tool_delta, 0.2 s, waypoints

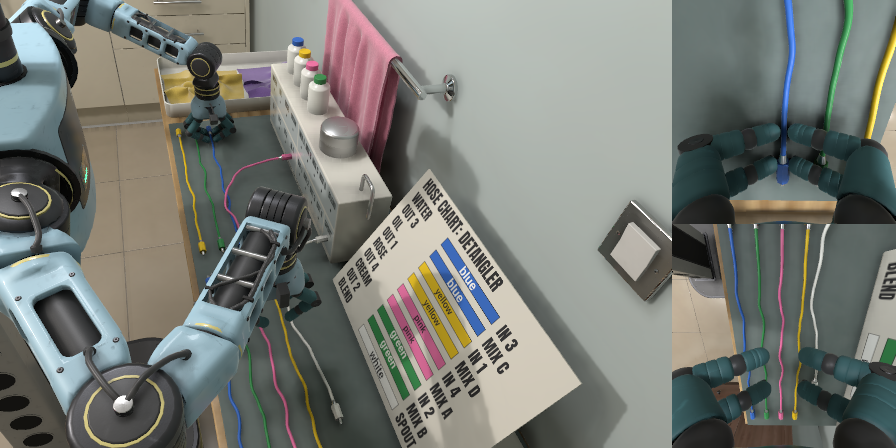R -28 682 482, 0 100 0, 94 0 34, 24, tips 19 -20 109, 19 20 109, -19 20 109, -19 -20 109. L -242 804 1103, 0 100 -1, -94 0 -33, 6, tips 19 11 109, 19 -11 109, -19 -14 110, -19 12 109. Base. Camera 1590, 7 69 72, 99 -10 0

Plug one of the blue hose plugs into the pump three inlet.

R500500500t500500500i500501499m500500500r500499499 L500500501500500500494t500495500i500505500m500498499r500502499 B500500500
